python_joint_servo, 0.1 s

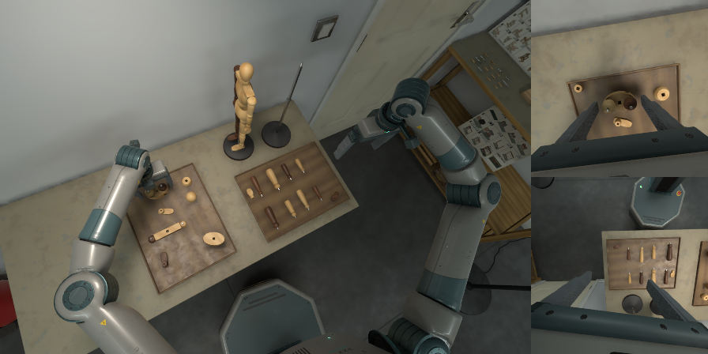R joints 108 44 -78 86 -78 115 -134, 618 -322 321, 0 0 -100, 0 100 0, 128. L joints 92 36 -93 66 -88 89 40, 746 330 64, -1 1 -100, 17 -99 -1, 99. Torso joints 628. Base. Camera 384 168 1028, 29 -23 -93, -31 -94 14
right.servo_j([1.888, 0.776, -1.357, 1.504, -1.356, 2.012, -2.339])
right.gripper.move(0.128)
left.servo_j([1.600, 0.634, -1.623, 1.154, -1.538, 1.554, 0.692])
left.gripper.move(0.099)
torso.move(0.628)
base.move(0.000, 0.000, 0.000)

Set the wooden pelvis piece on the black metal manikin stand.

left.servo_j([1.570, 0.637, -1.628, 1.160, -1.552, 1.521, 0.697])
